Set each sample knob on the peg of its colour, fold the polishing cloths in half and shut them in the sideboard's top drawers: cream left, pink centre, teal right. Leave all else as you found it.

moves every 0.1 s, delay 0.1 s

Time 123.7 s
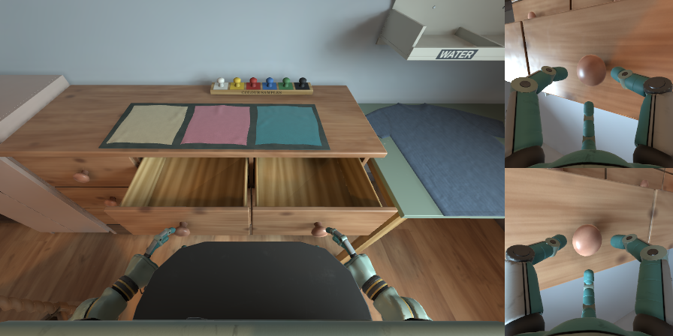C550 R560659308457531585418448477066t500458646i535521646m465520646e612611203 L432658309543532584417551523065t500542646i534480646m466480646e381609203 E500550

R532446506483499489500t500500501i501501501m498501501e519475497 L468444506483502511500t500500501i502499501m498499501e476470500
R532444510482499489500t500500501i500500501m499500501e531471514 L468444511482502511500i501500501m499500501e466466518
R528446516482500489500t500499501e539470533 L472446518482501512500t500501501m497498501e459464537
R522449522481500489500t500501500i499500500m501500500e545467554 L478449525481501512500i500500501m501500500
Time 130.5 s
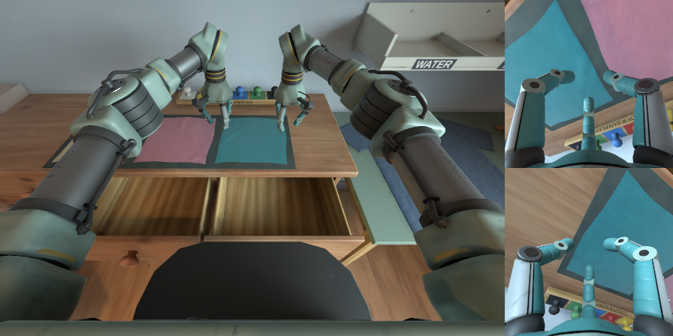C550 R527607392504600501400504503049t500468646i528516646m472516647e558553328 L469607393496600500400496504047t500532647i527484646m473484646e441553328 E500550

R499503498 L499504498
R499509499 L500510498
R498514500 L500515498
R497518501 L500519499500499500500
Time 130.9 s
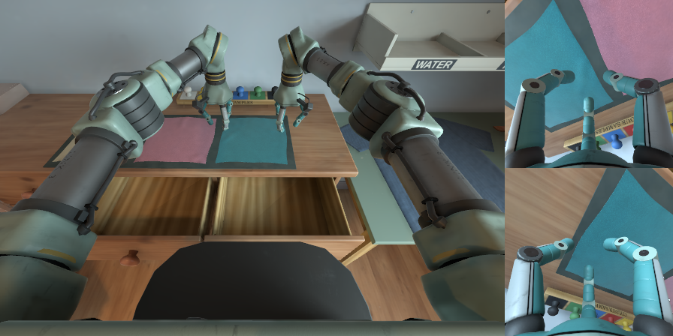C550 R527609392504600501400504504049t500468646i528516646m472516647e558554328 L469609393496600500400496504047t500532647i527484646m473484646e442554328 E500550

R497521501500499501500 L500521500
R498522500 L500523499
R498523498 L500524498
R499522498500500500500 L500523498
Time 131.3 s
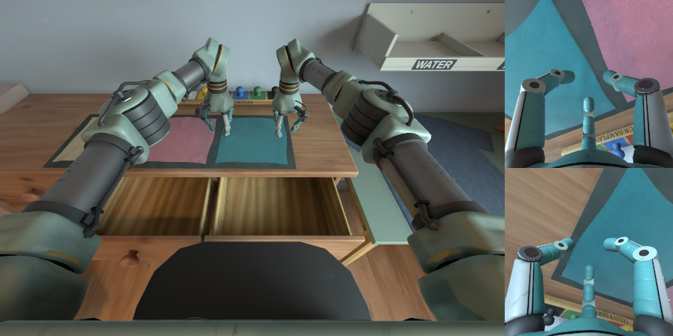C550 R526616393503600500400503503049t500468646i528516646m472516647e556558328 L470616394497600499400497503047t500532647i527484646m473484646e443558328 E500550

R500520497 L499520498
R500515497 L499515497
R500509497 L500510497
R500504497
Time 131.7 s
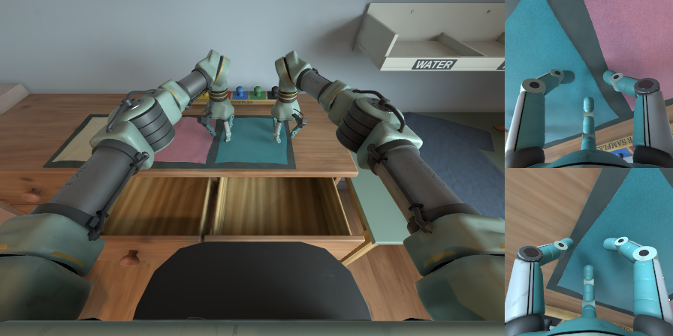C550 R526623393503600500400503503049t500468646i528516646m472516647e554562327 L469623394496600499400496503047t500532647i527484646m473484646e445562328 E500550

hold
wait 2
R500499497
R500500497 L499500497
R500502497 L499501497
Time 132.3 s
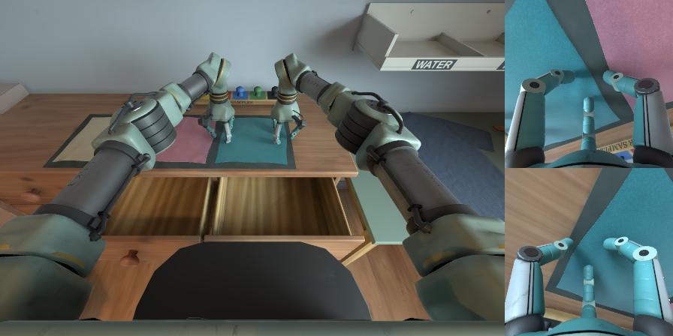C550 R526624393503600500400503503049t500468646i528516646m472516647e554563327 L470624394496600499400496503047t500532647i527484646m473484646e445563328 E500550

R501503497 L499502497
R501503497 L500503496
R501502497 L500503496
R501503497 L499503496
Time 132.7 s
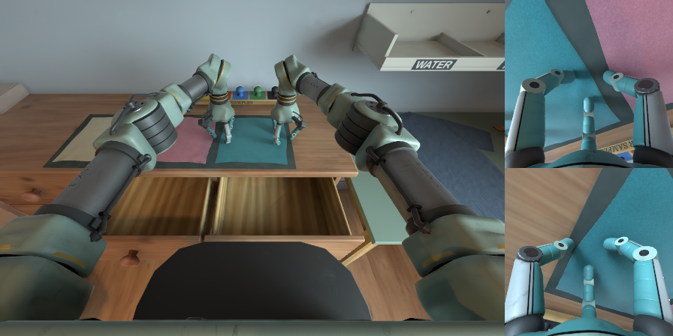C550 R526625393503600500400503503049t500468646i528516646m472516647e554563328 L470625395497600500400497503047t500532647i527485646m472485646e446563328 E500550

L499503497
Ri500499500m501500500 Li501499501
Lm500499501
Ri500499501 Li502499501
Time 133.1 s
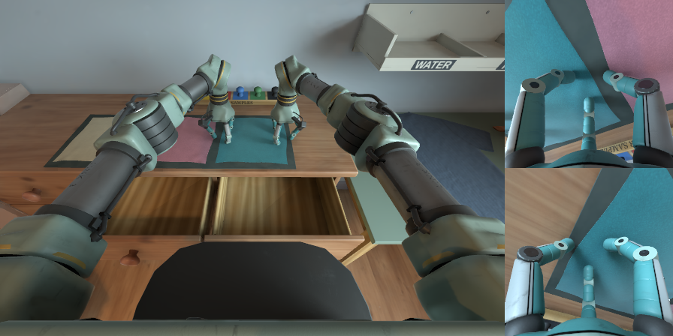C550 R526625393503600501400503503049t500468646i528516646m472516647e554563328 L470625395497600500400497503047t500532647i527485646m472485646e446563328 E500550

R501502498
Li502498501
Rm501501500 Lm500498501
Ri500500501
hold
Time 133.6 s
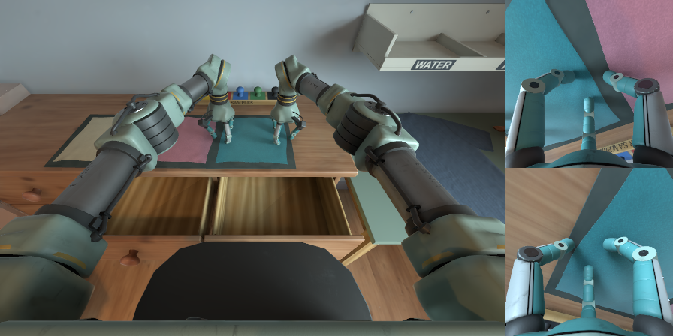C550 R526625393503600500400503503048t500468646i528516646m472516647e553563328 L470625395497600500400497503047t500532647i528484646m473484646e446563328 E500550

Rm502501500 Lm499498501
Rt500502499i497498499m504499499 Lt500497499i498501500m503501499
R500502498t500510497i488493496m513493496 L500502496t500491497i491505497m510505497
Rt500501500i499499500m501499500 Lt500499500i499500500m501501500
R500501498t500507498i489493496m509495497 L500502497t500492498i489506497m510506497
R499500499t500499502i503502502m498501502 L500501498t500500501i502498501m500500501
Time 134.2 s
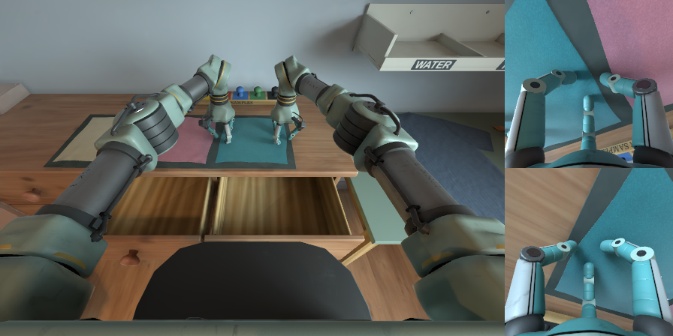C550 R525625393503600500400503503036t500474645i524513645m479512645e553563328 L470625395497600499400497503038t500527645i525486645m477487645e446563328 E500550

Rt500503500i495497499m504497499 Lt500495499i493503499m506503499
Rt500509497i488494495m512493495 L500500497t500490497i485507495m514507495
R498500497t500500501i501502501m498501501 Lt500499501i498500502m499499502
Rt500505499i495498499m505497499 L501500497t500501502i500499503m497498503
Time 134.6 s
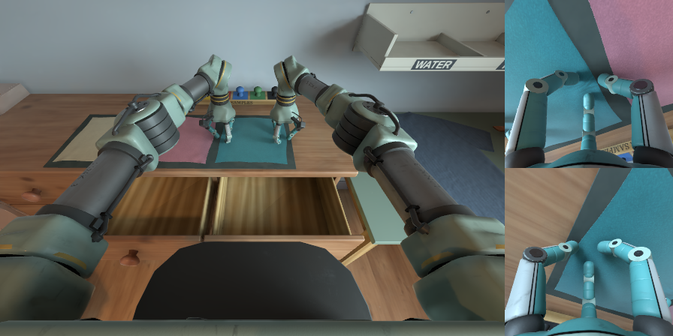C550 R525625393503600500400503503026t500477645i518510644m483510644e553564328 L470626395497600499400497503025t500521644i520490644m484491644e447563328 E500550

R498498497t500497503i504503504m495503504 Lt500501501i500499501m499500501
Rt500501502i501501503m499501503 L502500496t500491497i491505496m510506496
R499501497t500499501i503502502m498501502 L502501496t500499500i500499501m499500501
R498502497t500511496i489494495m512493495 Lt500494498i493504497m506504497
